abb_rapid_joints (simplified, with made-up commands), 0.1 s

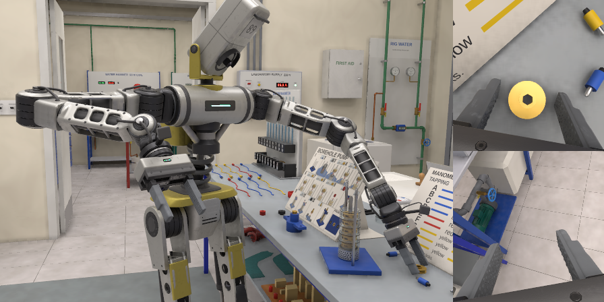R joints 76 91 -86 128 48 -48 -126, 454 -360 257, 72 1 -69, 1 -100 0, 65. L joints 71 38 -111 63 -124 32 61, 606 311 16, 52 7 -85, 13 -99 0, 65. Torso joints 476. Base. Camera 1091 -775 476, -77 63 -13, 63 78 1
T_ROB_R: MoveAbsJ [75.6,90.5,-86.2,127.8,47.7,-48.0,-126.1], v10, fine, tool0;
T_ROB_R: g_MoveTo 65.2;
T_ROB_L: MoveAbsJ [70.8,37.5,-111.0,62.6,-124.2,31.9,61.5], v10, fine, tool0;
T_ROB_L: g_MoveTo 65.4;
Set_torso [476.2];
Set_base [0.0,0.0,0.0];

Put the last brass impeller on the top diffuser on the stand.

T_ROB_L: MoveAbsJ [70.8,37.6,-111.1,62.6,-124.0,31.7,61.2], v10, fine, tool0;
T_ROB_L: g_MoveTo 32.4;
Set_base [-0.1,0.0,0.0];
